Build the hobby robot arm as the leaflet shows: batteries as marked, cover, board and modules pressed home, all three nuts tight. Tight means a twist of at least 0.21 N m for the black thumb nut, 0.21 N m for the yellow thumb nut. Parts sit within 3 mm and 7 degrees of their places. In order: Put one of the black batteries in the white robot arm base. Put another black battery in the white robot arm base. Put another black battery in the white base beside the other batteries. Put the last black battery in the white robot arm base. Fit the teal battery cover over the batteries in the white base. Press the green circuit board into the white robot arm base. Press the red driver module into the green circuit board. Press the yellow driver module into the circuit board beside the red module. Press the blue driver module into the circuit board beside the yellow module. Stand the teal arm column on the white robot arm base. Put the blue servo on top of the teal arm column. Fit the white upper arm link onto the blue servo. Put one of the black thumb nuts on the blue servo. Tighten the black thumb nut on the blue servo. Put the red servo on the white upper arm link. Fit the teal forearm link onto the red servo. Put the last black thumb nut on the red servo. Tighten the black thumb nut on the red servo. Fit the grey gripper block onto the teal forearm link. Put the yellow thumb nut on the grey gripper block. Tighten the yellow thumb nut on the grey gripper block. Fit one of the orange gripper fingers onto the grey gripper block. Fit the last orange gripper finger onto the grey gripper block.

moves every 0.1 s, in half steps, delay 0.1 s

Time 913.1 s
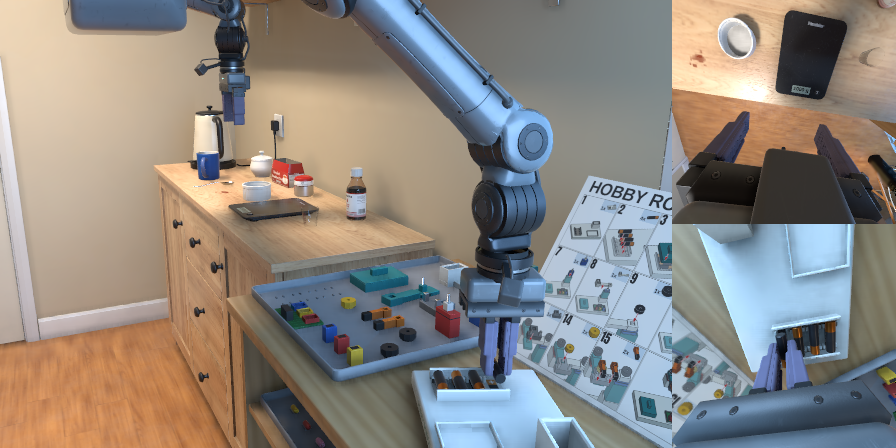C515 R549599430500600500400500498012e498475423 L428543672500600500542500409094e359450671

R500510502
R500512500
R500512500
R500512502
R500510502
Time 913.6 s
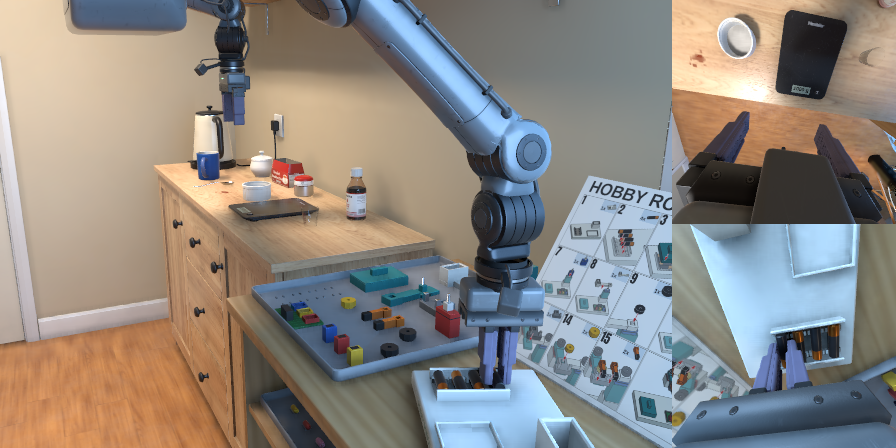C515 R550601430500600500400500498012e499477425 L428543672500600500542500409094e359450671

R498508500
hold
hold
R500502502500500500510
R500502502500500500504
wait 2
